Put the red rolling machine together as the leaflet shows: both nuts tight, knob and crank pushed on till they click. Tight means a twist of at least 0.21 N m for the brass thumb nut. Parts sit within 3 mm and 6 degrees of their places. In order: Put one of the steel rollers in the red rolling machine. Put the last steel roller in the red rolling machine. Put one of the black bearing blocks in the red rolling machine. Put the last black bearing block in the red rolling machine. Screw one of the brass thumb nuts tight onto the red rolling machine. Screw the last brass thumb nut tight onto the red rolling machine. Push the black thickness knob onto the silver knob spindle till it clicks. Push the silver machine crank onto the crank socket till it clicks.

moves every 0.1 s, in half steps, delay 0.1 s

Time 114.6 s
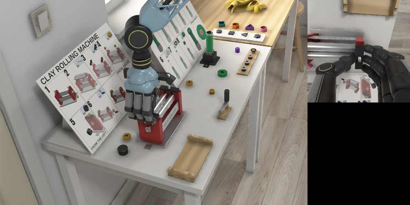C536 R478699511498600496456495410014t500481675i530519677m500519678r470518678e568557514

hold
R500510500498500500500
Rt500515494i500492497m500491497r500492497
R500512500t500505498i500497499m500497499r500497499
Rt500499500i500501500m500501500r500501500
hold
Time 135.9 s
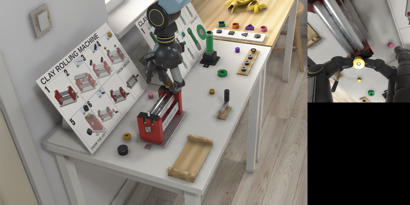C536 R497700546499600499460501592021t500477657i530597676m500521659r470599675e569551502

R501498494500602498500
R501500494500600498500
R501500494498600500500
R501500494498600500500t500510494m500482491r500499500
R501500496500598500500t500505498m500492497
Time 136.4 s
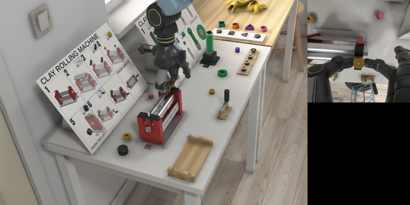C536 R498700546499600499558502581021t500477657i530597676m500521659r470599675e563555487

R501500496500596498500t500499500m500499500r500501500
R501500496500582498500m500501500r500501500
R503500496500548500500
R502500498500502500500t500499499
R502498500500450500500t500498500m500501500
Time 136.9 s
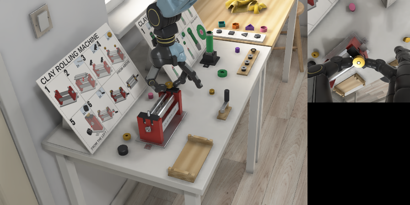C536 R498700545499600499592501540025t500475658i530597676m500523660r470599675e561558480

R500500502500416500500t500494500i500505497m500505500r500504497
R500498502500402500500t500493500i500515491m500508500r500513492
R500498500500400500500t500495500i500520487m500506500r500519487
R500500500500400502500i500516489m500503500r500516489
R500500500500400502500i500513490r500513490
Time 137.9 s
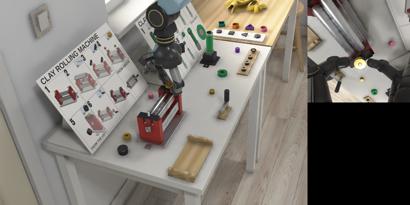C536 R497700545500600499448501586039t500468657i530624657m500530660r470625657e568551501

R500500500500396500500
R500500500500396500500r500503497
R500500500500398500500
R500498500500398502500
R500500498500396502500
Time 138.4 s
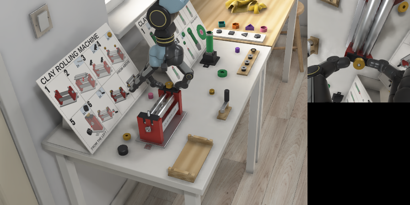C536 R497700545500600499400500506039t500468657i530625657m500530660r470622659e573550513

R500500500500396500500
R500500500500396500500
R500500500500396500500
R502500500500396500500
R500500500500398502500
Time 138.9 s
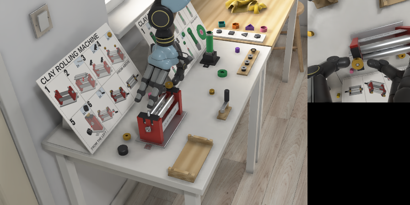C536 R497700545500600499438499421039t500468657i530625657m500530660r470622659e578551526

R498500500500398502500
R500500500500398500500
R500500500500400500500
R500500500500400500500
R500500500500400502500
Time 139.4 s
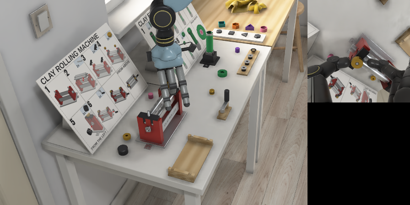C536 R497700545500600499527499404039t500468657i530625657m500530660r470622659e583554538

R500500498500400502500
R502502498500402500500
R502502498500402500500t500502500m500498500r500502498
R502504498500402500500t500506500m500495500
R502504498500404502500t500509500m500492500
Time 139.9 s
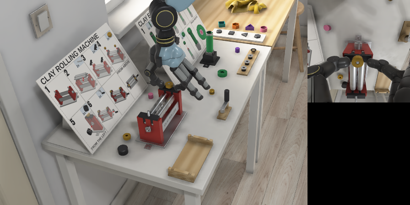C536 R497700544500600499596500472035t500470657i530625657m500528660r470622660e589561551

R500504500500430502500t500511500m500490500
R500504500500468500500t500501499i500499501m500496499
Rt500504497i500493506m500492496r500499500
Rt500508495m500485491r500496504
Rt500509495i500492506m500484491r500493505
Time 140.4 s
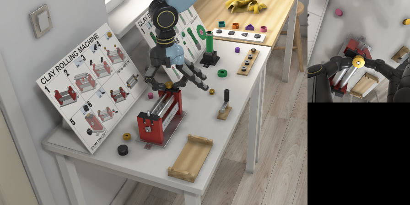C536 R497700544500600499600500505022t500476656i530620661m500520658r470618663e590563555

R502500500500526500500t500512495i500492506m500482492r500493505
R502498500500562500500t500508498i500492506m500488496r500492506
R502498502500590500500t500506498i500492505m500491497r500492505
R502498502500600500500t500508497i500492505m500489496r500493504
R501498504500602500500t500510496i500492505m500487494r500497502
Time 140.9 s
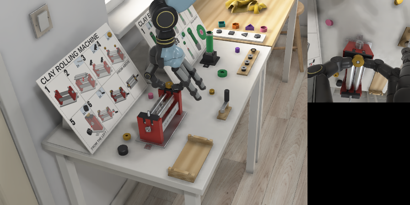C536 R497700544499600499591500459020t500475657i530609669m500519658r470607671e588560550

R504498503500602500500t500512495i500492505m500485493r500495503
R505498503498602500500t500512494i500492504m500485492
R508500502498602500500r500498501
R510500502500602498500i500496502r500499500
R510500500500604498500i500496502r500499500
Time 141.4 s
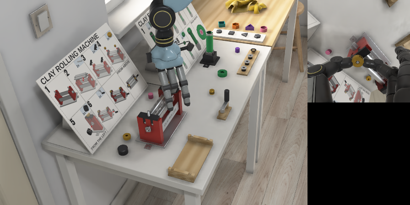C536 R496700545499600499514499401020t500475657i530598675m500518658r470602673e582554537

R511500498500606500500m500484491r500497501
R513500497498606500500r500496502
R513500495498606500500
R511500494500606500500r500496502
R512498492500608498500
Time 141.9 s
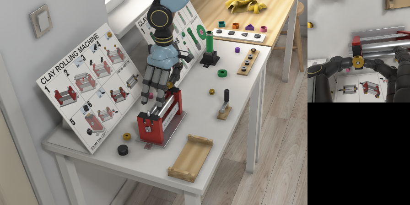C536 R496700546499600498434498425020t500475657i530595677m500519658r470598675e579552528

R510498490500608498500
R508500489500606500500
R507500487500606500500
R505500487500606500500
R503500484500606498500
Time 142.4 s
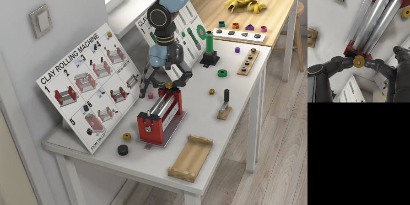C536 R497700547499600498402500522020t500477657i530595677m500520659r470596676e573550513

R503500484500606498500
R500500488500606498500
R500500488500606498500
R499500487502604498500
R498500489502604500500
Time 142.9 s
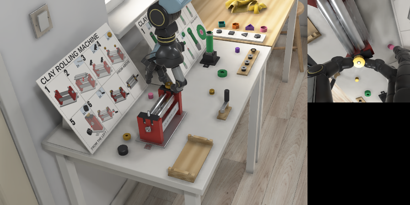C536 R498700547500600498454501589020t500477657i530595677m500520659r470596676e569551503

R496500489500604500500
R496498491500602500500
R495500493500602498500
R495500495500602498500
R496500497500600500500t500506497m500488495
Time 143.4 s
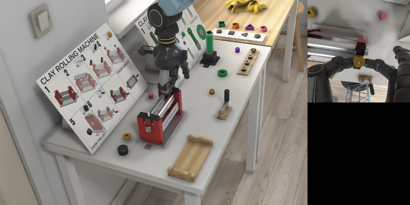C536 R498701546500600499552501586020t500477657i530595677m500520658r470596676e563555488

R496498497500598500500t500501500m500498500
R498500498500594500500t500499500m500500501
R498500500500562500500m500501500
R500500500500522500500t500500499
R500500502500470500500t500500499m500501500
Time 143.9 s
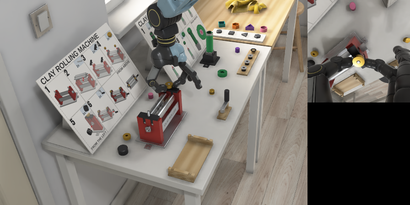C536 R498700545499600499592501538023t500475657i530595677m500521659r470596676e560559480

R500498502500428500500t500497500m500504500
R500498502500406500500t500492501i500514493m500509501r500513493
R500500502500400502500i500517491m500509501r500517490
R500500500500400502500t500495501i500517490m500505501r500516490
R500498500500400500500t500499500i500513491m500501500r500516489
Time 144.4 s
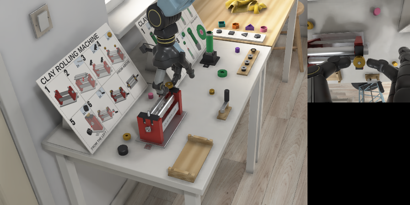C536 R498700546499600499546501589038t500469658i530608670m500530660r470608669e563555488

R498498500500400500500i500511491m500499500r500513490
R498498498500400502500i500510492r500509493
R502500500500398502500i500507494r500503497
R500500500500396502500r500504496
R498500500500396500500i500501499
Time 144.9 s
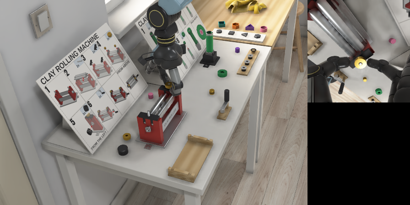C536 R498700545499600499455500589039t500468658i530624658m500530660r470622660e568551500

R500500500500396500500i500502498r500505496
R502504500502388500500t500508497i500501499m500489501r500502498
R508504510500390500500t500513494i500498502m500480497r500498501
R510504518500392500500t500513494i500495504r500493506
R508502532502392500500i500494505m500488497r500492506
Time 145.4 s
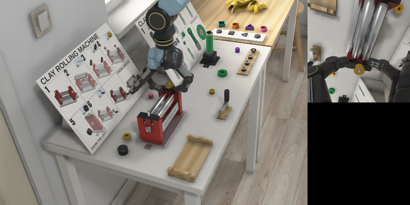C536 R497700540500600499401500516039t500466658i530620661m500528662r470621660e572550510

R503500544502390502500t500512496i500494504m500491493r500492506
R497498553502390502500t500501501i500505495m500507499r500507494
R489496563501390504500t500499502i500507494m500509501
R494504507498508500500t500496503i500510492 B500500500
Rt500492504i500508494
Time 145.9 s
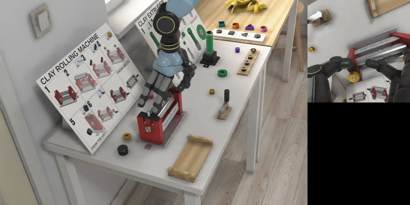C536 R502701536501600499424500435028t500476655i530613666m500527659r470623659e578549520

R484504507498540498500t500490504i500508494
R494504509t500491504i500510491
R498504510t500493503i500505495
R498502508t500493503i500502498
R499502504
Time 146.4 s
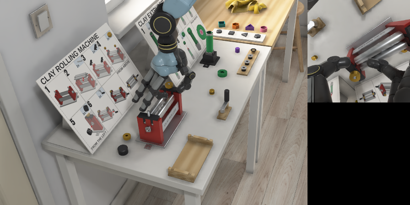C536 R499701537501600499410501456039t500466659i530625656m500529660r470624657e576549517

Rt500499500
R502498498t500501499m500503501
R502482500t500502498m500503500
R502464502500498500500
R499462504500486500500m500501500
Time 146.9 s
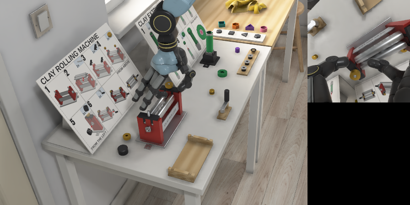C536 R500699537501600499411500455042t500465658i530625657m500531660r470624657e577548517

R500476508500470500500
R497488514500444500500
R496496518500420500500
R494500517498408500500
R494502517498406502500
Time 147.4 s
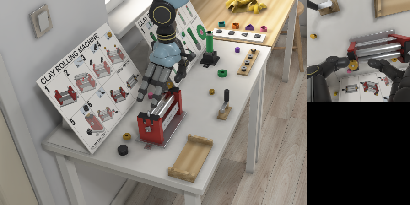C536 R499694540501600499449500414043t500466658i530625657m500532660r470624657e582547525

R496500518500406502500
R496500518500406502500
R494500519500406502500
R494502519500408502500
R495500515500420502500
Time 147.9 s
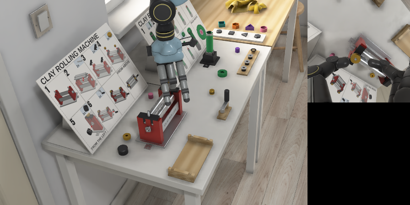C536 R498694544500600499524499403043t500466658i530625657m500532660r470624657e585550536

R496500511500438500500
R499500506500464500500
R500500502500486500500
hold
hold
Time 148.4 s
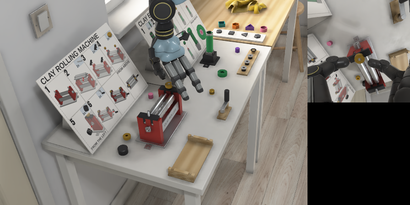C536 R497694546500600499560499420043t500466658i530625657m500532660r470624657e588554543

R499514494
R500526488t500502500m500498500
R500528490502500500500i500499501m500497499r500499500
R501522496t500505499i500495505m500494498r500495504
R502512500t500501500i500500501m500499500r500501500
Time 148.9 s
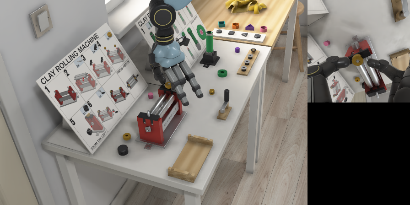C536 R497699545500600500560500420039t500467658i530624657m500530660r470623658e586555542

Ri500501499
hold
Rt500503500m500497500
Rt500506500m500493500
Rt500510500m500490500
Rt500500499m500499500
